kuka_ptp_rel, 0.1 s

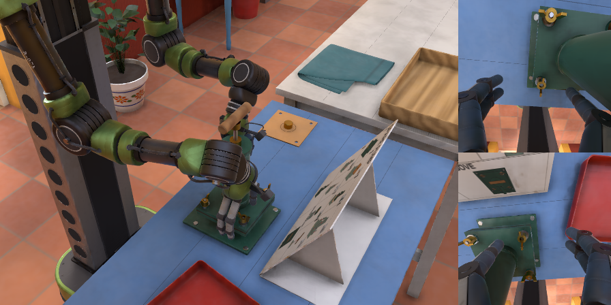R joints -8 13 87 40 -92 102, 543 -84 891, 0 0 -100, 0 -100 0, 100, tips 0 -59 145, 12 58 147, -12 58 147. L joints -12 -5 107 41 -92 107, 426 73 890, 0 -3 -100, 0 -100 3, 101, tips 0 60 145, 12 -58 146, -12 -58 146. Torso joints 710. Base. Camera 953 -737 1737, -43 64 -64, 84 55 -1

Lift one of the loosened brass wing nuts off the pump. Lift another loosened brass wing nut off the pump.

R: PTP_REL {A1 -0.91, A2 -0.21, A3 0.28, A4 -0.22, A5 0.82, A6 1.12}
R: GRIP(80.6)
R: SET_thumb({thumb_x 0.0, thumb_y 4.0, thumb_z 0.0})
R: SET_index({index_x 0.0, index_y -3.0, index_z 0.0})
R: SET_middle({middle_x 0.0, middle_y -3.0, middle_z 0.0})
L: PTP_REL {A1 -0.81, A2 0.03, A3 0.13, A4 -0.05, A5 0.09, A6 0.33}
L: GRIP(78.1)
L: SET_thumb({thumb_x 0.0, thumb_y -3.0, thumb_z 0.0})
L: SET_index({index_x 0.0, index_y 4.0, index_z 0.0})
L: SET_middle({middle_x 0.0, middle_y 4.0, middle_z 0.0})
